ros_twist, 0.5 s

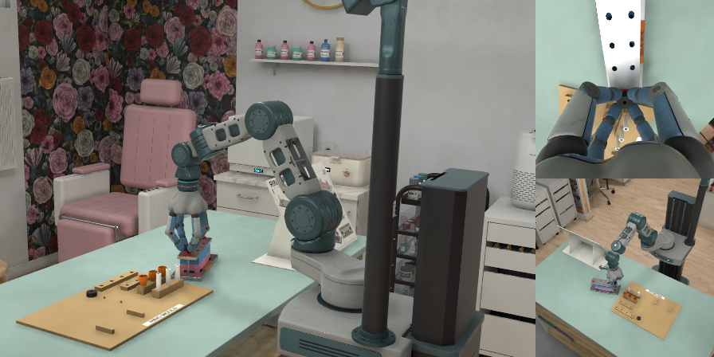R 608 -103 951, 0 0 -100, -89 45 0, 21, tips 0 -19 157, 19 0 157, 0 20 157, -20 0 157. Base. Camera -502 1385 1522, 49 -85 -20, -86 -50 3

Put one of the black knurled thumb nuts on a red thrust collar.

twist: {linear: {x: -0.001, y: -0.002, z: -0.008}, angular: {x: 0.00, y: 0.00, z: 0.02}}
gripper: {position: 0.006}
thumb: {thumb_x: 0.000, thumb_y: -0.002, thumb_z: 0.002}
index: {index_x: 0.002, index_y: 0.002, index_z: 0.001}
middle: {middle_x: 0.000, middle_y: 0.000, middle_z: 0.000}
ring: {ring_x: 0.001, ring_y: 0.002, ring_z: 0.000}
cmd_vel: {linear: {x: 0.000, y: 0.000}, angular: {z: 0.000}}
